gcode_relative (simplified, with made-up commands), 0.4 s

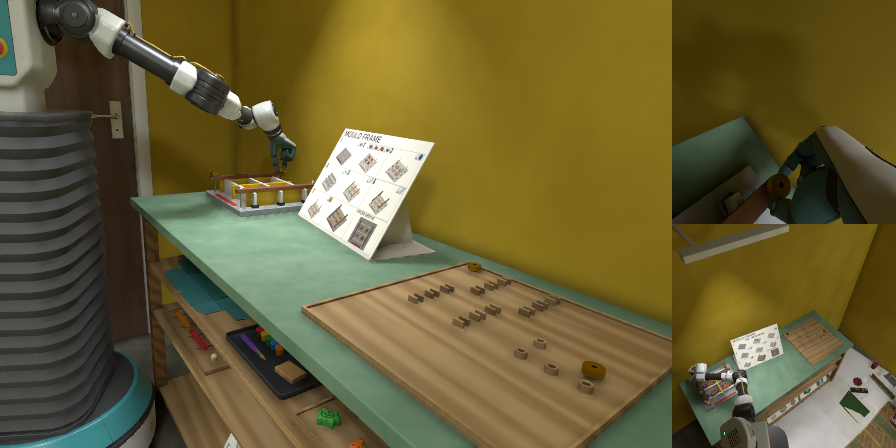R 386 -691 877, 0 1 -100, 76 -64 0, 10, tips 15 30 124, 15 65 125, 7 44 68, -9 40 60, -21 40 55. Base. Camera -1259 -631 1126, 95 -16 -27, -15 -99 5

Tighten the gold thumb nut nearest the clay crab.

G91 G1 X-0.2 Y-0.5 Z-0.5 A0.1 B-0.3 C-40.9 S0.0
M100 (middle) 0.1 0.1 -2.9
M100 (ring) -0.1 0.9 -4.1
M100 (little) -0.7 0.6 -2.6
